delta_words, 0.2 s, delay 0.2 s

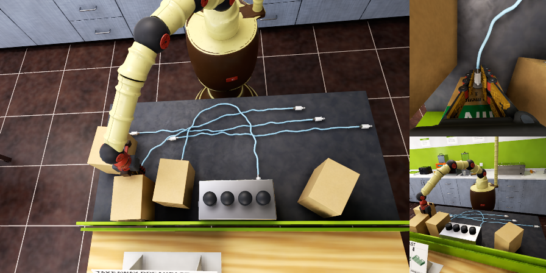R -414 1087 260, 0 100 -4, 100 0 4, 17. Base. Camera 1148, -10 93 36, 99 11 0

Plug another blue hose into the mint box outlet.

R right 2 up 3 near 16 tipnear 1 close 17 B500500500
